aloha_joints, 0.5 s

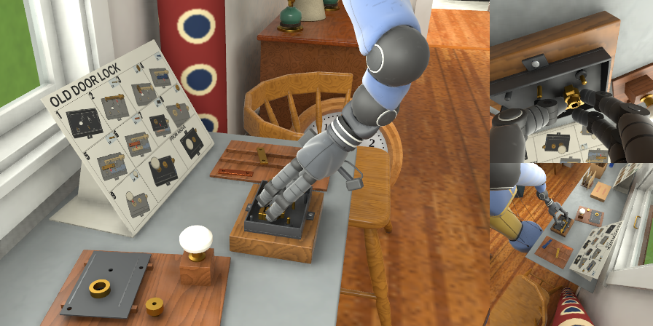R joints 117 15 -126 133 -74 -30 151, 673 -83 67, 60 -11 -79, 50 83 26, 12, tips 0 -18 176, 15 21 179, -15 12 176. Torso joints 580. Base. Camera 760 706 580, -4 -88 -47, -100 4 0
[2.037, 0.266, -2.191, 2.321, -1.293, -0.524, 2.643, 0.08, 0.000, -0.018, 0.176, 0.015, 0.021, 0.179, -0.015, 0.012, 0.176, 0.580, 0.000, 0.000, 0.000]

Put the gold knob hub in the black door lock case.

[2.034, 0.269, -2.191, 2.318, -1.290, -0.527, 2.639, 0.12, 0.000, -0.020, 0.176, 0.015, 0.024, 0.179, -0.015, 0.015, 0.175, 0.580, 0.000, 0.000, 0.000]
